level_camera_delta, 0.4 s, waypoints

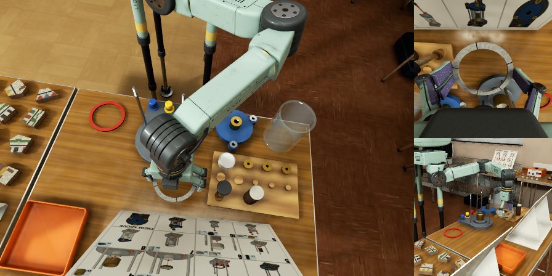R -33 595 157, 0 100 0, -100 0 8, 113. Base. Camera 1457, 7 90 42, 100 -8 0

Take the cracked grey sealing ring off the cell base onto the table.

R499547500500500500495 B500500500
